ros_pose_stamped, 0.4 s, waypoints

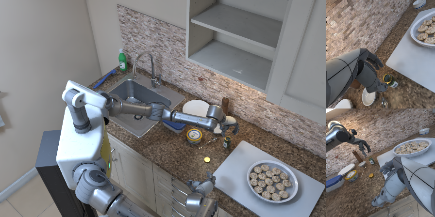R 572 10 113, -19 82 -54, 97 22 0, 91, tips 10 -2 134, 25 104 136, 6 105 135, -11 106 131. L 801 281 128, 0 0 -100, -96 -26 0, 52, tips 13 -16 134, 25 -84 136, 6 -85 135, -11 -43 72. Camera 335 -896 1527, 5 72 -70, 99 -10 -3
right_pose: {position: {x: 0.5724, y: 0.0100, z: 0.1125}, orientation: {x: -0.548, y: -0.687, z: -0.297, w: 0.375}}
right_gripper: {position: 0.0906}
right_thumb: {thumb_x: 0.0099, thumb_y: -0.0024, thumb_z: 0.1339}
right_index: {index_x: 0.0247, index_y: 0.1042, index_z: 0.1355}
right_middle: {middle_x: 0.0064, middle_y: 0.1046, middle_z: 0.1352}
right_ring: {ring_x: -0.0114, ring_y: 0.1056, ring_z: 0.1312}
left_pose: {position: {x: 0.8012, y: 0.2809, z: 0.1279}, orientation: {x: -0.795, y: 0.607, z: -0.002, w: 0.001}}
left_gripper: {position: 0.0519}
left_thumb: {thumb_x: 0.0130, thumb_y: -0.0165, thumb_z: 0.1338}
left_index: {index_x: 0.0254, index_y: -0.0843, index_z: 0.1356}
left_middle: {middle_x: 0.0064, middle_y: -0.0849, middle_z: 0.1354}
left_ring: {ring_x: -0.0107, ring_y: -0.0433, ring_z: 0.0717}

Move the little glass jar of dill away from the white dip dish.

right_pose: {position: {x: 0.5721, y: 0.0098, z: 0.1125}, orientation: {x: -0.548, y: -0.687, z: -0.296, w: 0.375}}
right_gripper: {position: 0.0909}
right_thumb: {thumb_x: 0.0103, thumb_y: -0.0021, thumb_z: 0.1340}
right_index: {index_x: 0.0248, index_y: 0.1042, index_z: 0.1355}
right_middle: {middle_x: 0.0065, middle_y: 0.1052, middle_z: 0.1353}
right_ring: {ring_x: -0.0114, ring_y: 0.1054, ring_z: 0.1312}
left_pose: {position: {x: 0.8001, y: 0.2833, z: 0.0918}, orientation: {x: -0.795, y: 0.607, z: -0.002, w: 0.001}}
left_gripper: {position: 0.0464}
left_thumb: {thumb_x: 0.0137, thumb_y: -0.0186, thumb_z: 0.1335}
left_index: {index_x: 0.0254, index_y: -0.0830, index_z: 0.1351}
left_middle: {middle_x: 0.0064, middle_y: -0.0818, middle_z: 0.1351}
left_ring: {ring_x: -0.0107, ring_y: -0.0433, ring_z: 0.0707}
